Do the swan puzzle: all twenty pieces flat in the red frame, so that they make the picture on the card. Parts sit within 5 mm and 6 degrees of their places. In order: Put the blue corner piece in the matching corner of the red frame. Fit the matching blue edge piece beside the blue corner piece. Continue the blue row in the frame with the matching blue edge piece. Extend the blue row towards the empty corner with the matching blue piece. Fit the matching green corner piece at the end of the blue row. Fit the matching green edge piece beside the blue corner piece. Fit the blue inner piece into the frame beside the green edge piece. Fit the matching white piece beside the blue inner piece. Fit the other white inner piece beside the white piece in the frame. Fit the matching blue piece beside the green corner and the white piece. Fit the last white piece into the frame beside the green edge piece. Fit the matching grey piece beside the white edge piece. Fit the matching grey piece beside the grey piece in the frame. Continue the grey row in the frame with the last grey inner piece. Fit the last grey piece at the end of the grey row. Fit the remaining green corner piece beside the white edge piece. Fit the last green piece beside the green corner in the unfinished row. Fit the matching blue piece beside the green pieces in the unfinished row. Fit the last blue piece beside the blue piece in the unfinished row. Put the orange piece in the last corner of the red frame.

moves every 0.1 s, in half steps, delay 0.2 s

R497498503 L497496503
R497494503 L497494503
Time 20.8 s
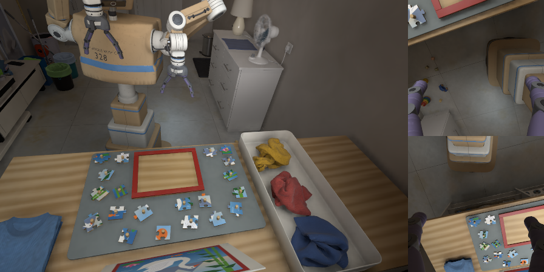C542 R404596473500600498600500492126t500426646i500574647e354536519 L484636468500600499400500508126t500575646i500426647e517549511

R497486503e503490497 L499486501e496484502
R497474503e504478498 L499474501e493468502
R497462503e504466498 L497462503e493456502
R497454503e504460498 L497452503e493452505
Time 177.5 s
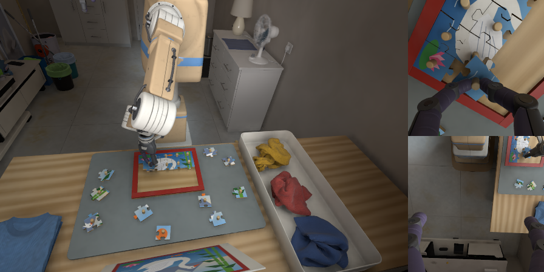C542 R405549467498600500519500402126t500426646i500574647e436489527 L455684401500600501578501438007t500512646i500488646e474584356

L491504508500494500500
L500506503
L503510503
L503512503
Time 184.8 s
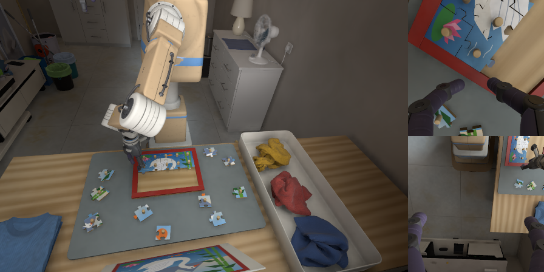C542 R405549467498600500519500402126t500426646i500574647e436489527 L441685394500600501571501429029t500523646i500477647e469583356

L441496449500536500500
L439496448500536500500
L440496447499536501500
L443496447499536501500
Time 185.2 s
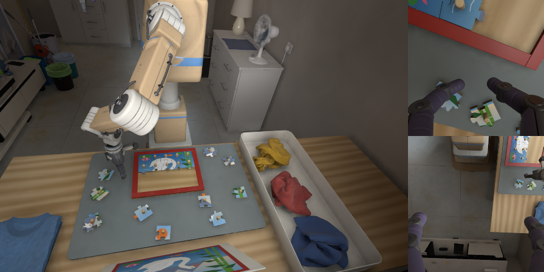C542 R405549467498600500519500402126t500426646i500574647e436489527 L429685382501600501550500414029t500523646i500477647e464582357

L448496451499532501500
L455496460499528501500
L469500472499520501500
L482504484499512501500
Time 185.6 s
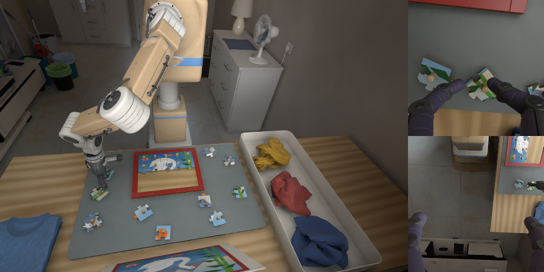C542 R405549467498600500519500402126t500426646i500574647e436489527 L417685371501600501528501404029t500523646i500477647e458581358

L493510493
L500516500e485506508
L503520503499500499500
L501520501
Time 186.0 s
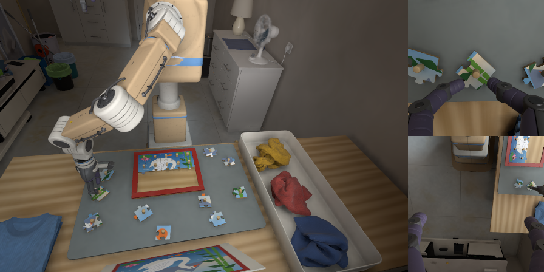C542 R405549467498600500519500402126t500426646i500574647e436489527 L414687368501600501520501402029t500523646i500477647e455582360

L502520504
L502518504
L503512503
L501506501
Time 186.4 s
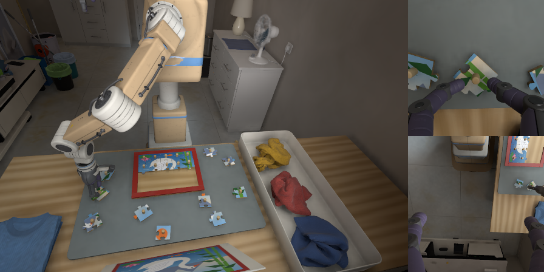C542 R405549467498600500519500402126t500426646i500574647e436489527 L414692368501600500520500402029t500523646i500477647e453585362

L501502501
hold
L503496503
hold
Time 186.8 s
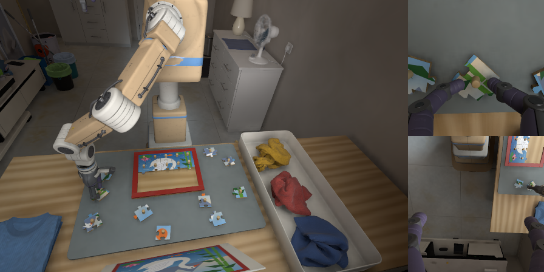C542 R405549467498600500519500402126t500426646i500574647e436489527 L413694368501600500520500402029t500523646i500477647e453586362

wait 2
L502500504
L502502504t500495500i500505500
hold
Lt500495500i500505500
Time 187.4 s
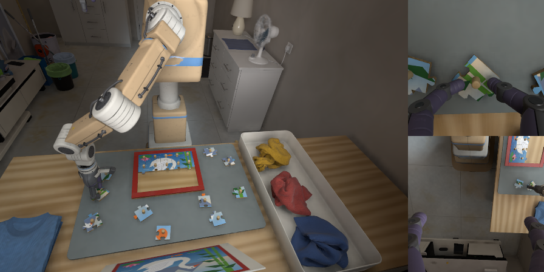C542 R405549467498600500519500402126t500426646i500574647e436489527 L414695368501600500520500402029t500523646i500477647e453586363

Lt500495500i500505500
Lt500495500i500505500
Lt500499500i500502500
Lt500497498i500507497
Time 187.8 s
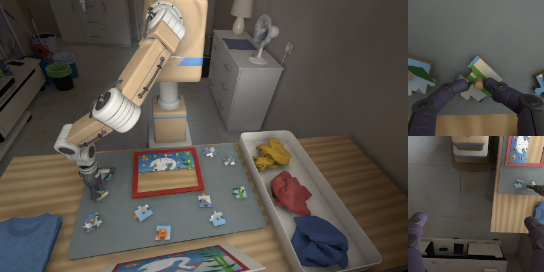C542 R405549467498600500519500402126t500426646i500574647e436489527 L414695368501600500520500402018t500516646i500482647e453586363

Lt500494497i500512495
Lt500491496i500514494
hold
hold
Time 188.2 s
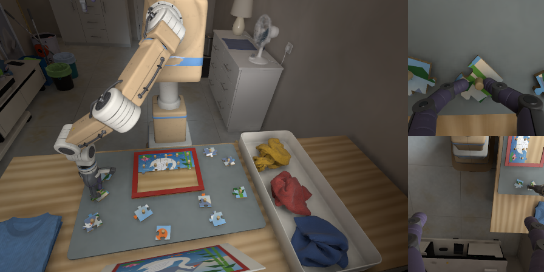C542 R405549467498600500519500402126t500426646i500574647e436489527 L414695368501600500520500402017t500516646i500483647e453586363

Lt500492497i500514495
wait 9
Lt500496499i500507498
Lt500501500i500501500
Lt500502500i500498500
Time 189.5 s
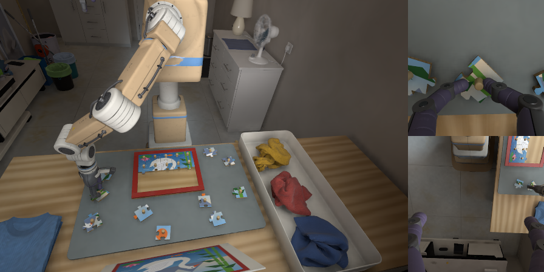C542 R405549467498600500519500402126t500426646i500574647e436489527 L414695368501600500520500402017t500516645i500482647e453586363

Lt500504500i500495500
hold
Lt500503500
Li500497500
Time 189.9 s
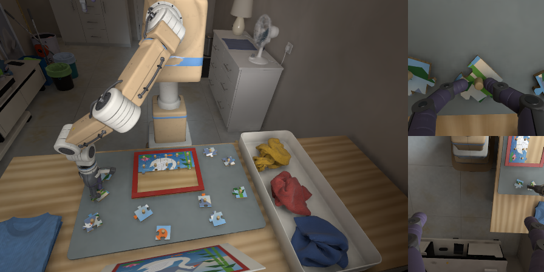C542 R405549467498600500519500402126t500426646i500574647e436489527 L414695368501600500520500402022t500519646i500480646e453586363

Li500497500
L501496501
L503494497
L503492497
L503494500t500501500i500501500
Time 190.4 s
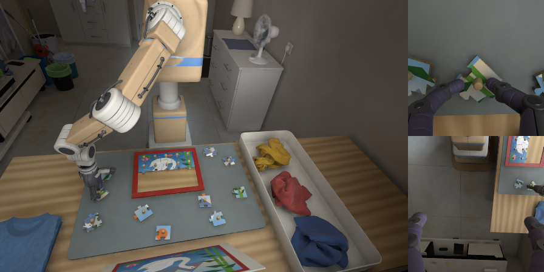C542 R405549467498600500519500402126t500426646i500574647e436489527 L414695368501600500520500402028t500521646i500477646e453586363

hold
hold
L503498503t500501500i500501500
L502500504t500496500i500505500
hold
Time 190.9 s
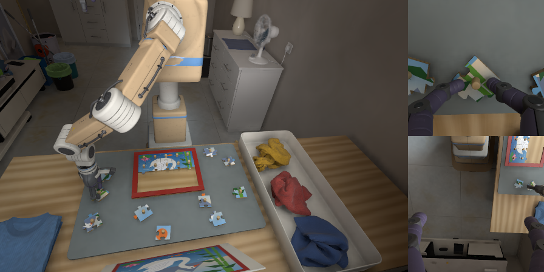C542 R405549467498600500519500402126t500426646i500574647e436489527 L414694367501600500520500402028t500522646i500477646e453586362

Lt500496500i500505500
Lt500496500i500505500
Lt500496500i500505500
Lt500496500i500505500
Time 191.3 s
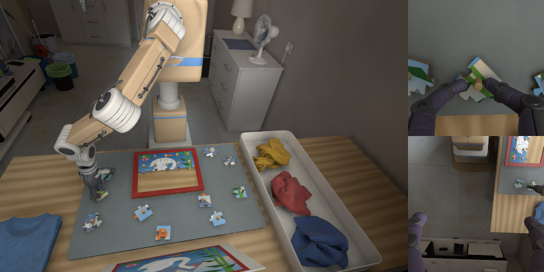C542 R405549467498600500519500402126t500426646i500574647e436489527 L414695368501600500520500402019t500518646i500482646e453586363

Lt500496500i500505500
Lt500496500i500505500
Lt500501500i500505500
Lt500498499i500503499
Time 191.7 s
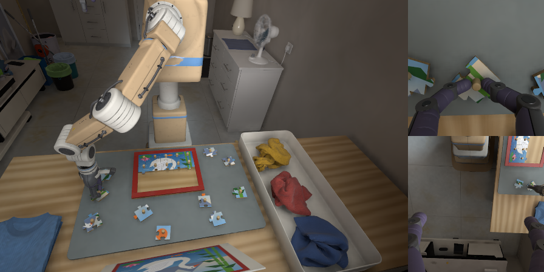C542 R405549467498600500519500402126t500426646i500574647e436489527 L414695368501600500520500402009t500513646i500487647e453586363

Lt500494497i500507496
Lt500490496i500511495
Li500511495
hold
hold
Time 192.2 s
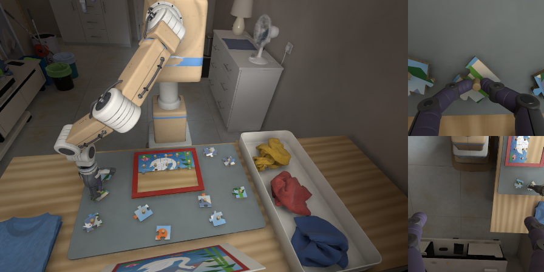C542 R405549467498600500519500402126t500426646i500574647e436489527 L414695368501600500520500402007t500512645i500489646e453586363

L501486501
L501474501
L501460501
L504454504
L510458507500498500500
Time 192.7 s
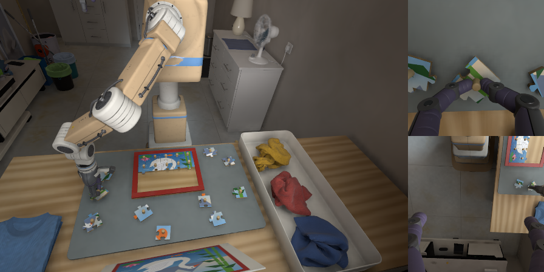C542 R405549467498600500519500402126t500426646i500574647e436489527 L414690368501600500520500402007t500512645i500489646e454584361

L519468509500496500500
L536482516500492500500
L552492520500486500500
L567496525501482501500
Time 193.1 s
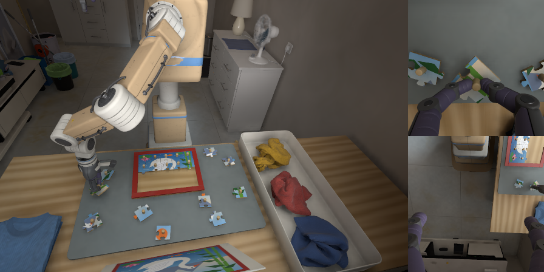C542 R405549467498600500519500402126t500426646i500574647e436489527 L418684369501600500523499403007t500512645i500489646e459580357

L577496528501482501500
L581496529501482499500
L582496531501480499500
L582498531500480500500
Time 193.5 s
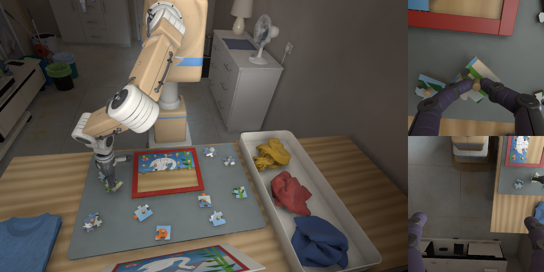C542 R405549467498600500519500402126t500426646i500574647e436489527 L430684374500600500534500406007t500512645i500489646e466578355

L580498531500480500500
L581498532501480499500
L578496530501480499500
L581496529501480501500
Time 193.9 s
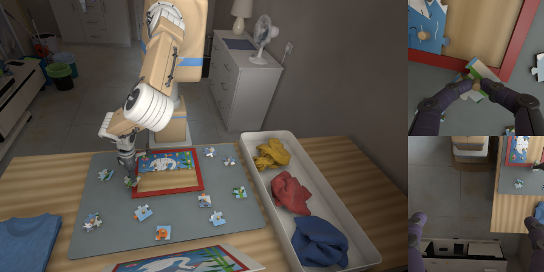C542 R405549467498600500519500402126t500426646i500574647e436489527 L449684380501600500549500413007t500512645i500489646e477574352

L581498529501480501500
L578498530500480500500
L579496528500480500500
L580496531500480500500
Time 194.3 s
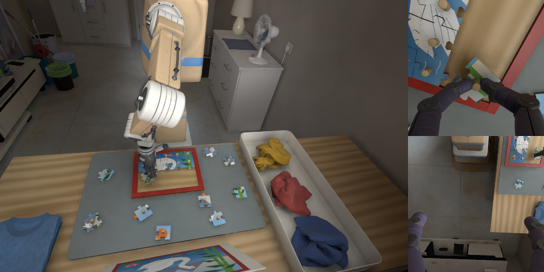C542 R405549467498600500519500402126t500426646i500574647e436489527 L466684386501600500562500421007t500512645i500489646e484571352

L580498531501480501500
L580498531501480501500
L579498528499482501500
L577498528499480501500
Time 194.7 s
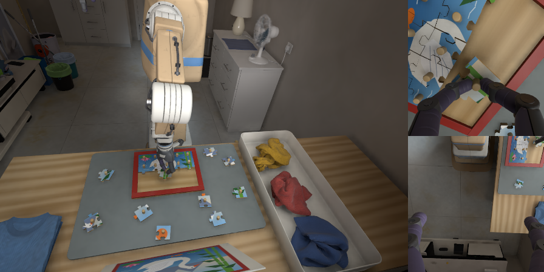C542 R405549467498600500519500402126t500426646i500574647e436489527 L482684392501600501573500431007t500512645i500489646e489570352

L577498531499480501500
L570496527499482501500e519524512
L562498523499484501500
L543500517501490501500
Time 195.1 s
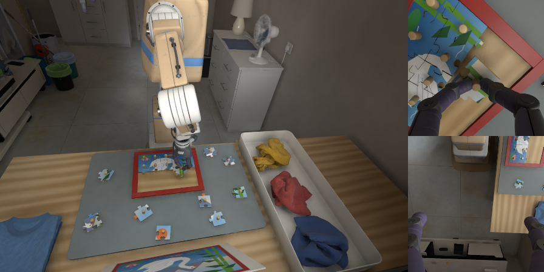C542 R405549467498600500519500402126t500426646i500574647e436489527 L496684397501600501580500441007t500512645i500489646e493573354

L526502513500494500500
L513504506
L504508504
L502510504
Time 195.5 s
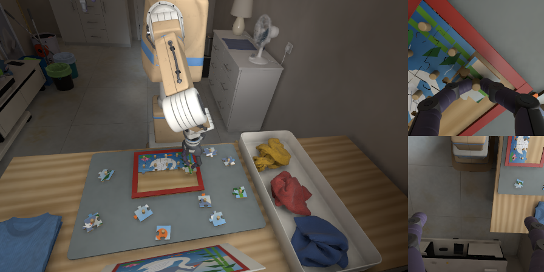C542 R405549467498600500519500402126t500426646i500574647e436489527 L504685400501600501584500446007t500512645i500489646e497577356

L500512503
L501510501
L501510501
L500510503
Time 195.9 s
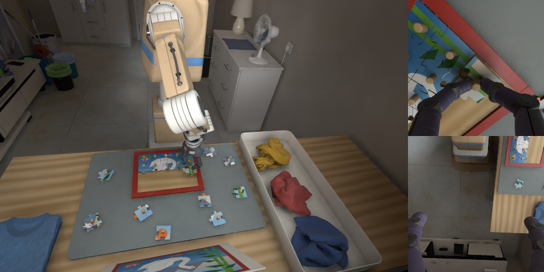C542 R405549467498600500519500402126t500426646i500574647e436489527 L504688400501600501584500446007t500512645i500489646e497579357

L500508503
L500506503
hold
L501500501
